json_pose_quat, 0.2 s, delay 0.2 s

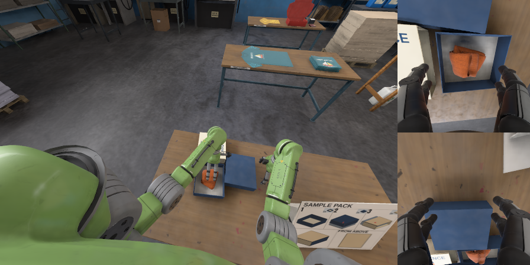R 486 -254 115, 0 1 -100, -100 -9 0, 112, tips 18 -64 147, 18 64 147, -18 64 146, -18 -64 146. L 427 44 121, -16 -2 -99, -97 -19 16, 126, tips 19 74 146, 18 -74 146, -18 -74 147, -18 74 146. Base. Camera 105 22 852, 58 18 -79, 30 -96 0
{"right": {"position": [0.486, -0.254, 0.115], "rotation": [0.003, -0.740, 0.673, 0.001], "gripper": 0.112, "thumb": [0.018, -0.064, 0.147], "index": [0.018, 0.064, 0.147], "middle": [-0.018, 0.064, 0.146], "ring": [-0.018, -0.064, 0.146]}, "left": {"position": [0.427, 0.044, 0.121], "rotation": [0.060, 0.769, -0.635, -0.054], "gripper": 0.126, "thumb": [0.019, 0.074, 0.146], "index": [0.018, -0.074, 0.146], "middle": [-0.018, -0.074, 0.147], "ring": [-0.018, 0.074, 0.146]}, "base": [0.000, 0.000, 0.000]}

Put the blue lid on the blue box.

{"right": {"position": [0.514, -0.305, 0.108], "rotation": [0.001, -0.734, 0.679, -0.002], "middle": [-0.018, 0.063, 0.146]}, "left": {"position": [0.433, 0.015, 0.109], "rotation": [0.061, 0.768, -0.635, -0.052], "thumb": [0.019, 0.074, 0.147], "middle": [-0.018, -0.074, 0.146], "ring": [-0.018, 0.074, 0.147]}}
